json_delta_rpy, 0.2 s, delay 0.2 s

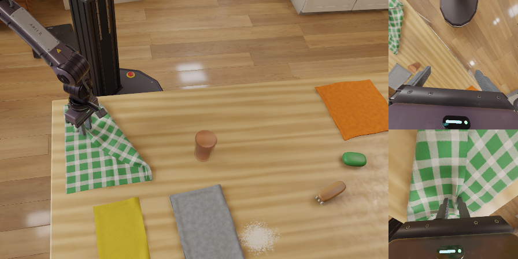R 313 -506 15, 1 -4 -100, 9 -100 4, 22. L 511 -33 430, 0 0 -100, 0 100 0, 110. Camera 960 -1002 1101, -26 53 -80, 83 55 10

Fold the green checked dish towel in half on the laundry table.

{"right": {"position": {"x": 0.0, "y": 0.6, "z": -0.2}, "rotation": {"roll": -0.3, "pitch": -0.1, "yaw": 0.0}}}
